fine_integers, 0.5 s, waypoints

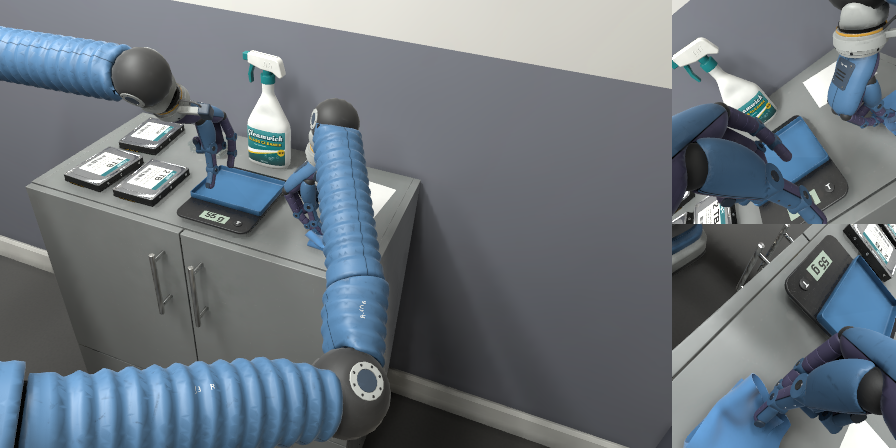R 785 -408 823, -1 -34 -94, 3 94 -34, 0, tips 17 30 144, 16 44 144, 7 37 68, -9 36 58. L 700 -245 961, 1 -20 -98, -100 0 -1, 37, tips 16 -4 144, 15 -78 142, 6 -34 80, -9 -31 70. Camera -50 -733 1502, 76 26 -60, 36 -93 5
78505,-40786,82316,-494,-30890,5481,0,1672,2963,14413,1582,4435,14350,682,3738,6844,-871,3570,5770,69982,-24477,96098,21175,-21176,2198,3691,1558,-406,14374,1483,-7758,14170,623,-3437,7958,-867,-3118,7012

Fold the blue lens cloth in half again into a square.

78761,-40907,82467,-500,-30887,5479,12,1526,4261,14311,1780,2915,13560,729,3731,6608,-869,3578,5773,69973,-24515,96093,21172,-21179,2200,3662,1498,-424,14373,1486,-7762,14167,629,-3415,8032,-868,-3110,7011
